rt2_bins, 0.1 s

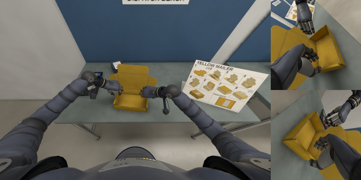R 492 -89 116, 50 -6 -87, 12 99 0, 43, tips 15 18 124, 21 76 125, 4 76 125, -13 76 122, -28 78 109. L 502 134 128, 17 -1 -98, -13 99 -4, 23, tips 15 -28 124, 21 -66 125, 4 -65 125, -13 -66 122, -27 -68 109. Base. Head 0 52. Camera 125 0 646, 62 0 -78, 0 -100 0

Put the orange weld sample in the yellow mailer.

0 128 128 128 128 128 128 141 128 128 128 128 128 128 128 128 128 128 128 128 128 128 128 128 134 130 127 130 134 195 128 128 128 128 128 128 128 128 128 128 128 128 128 128 128 128 128 128 128 128
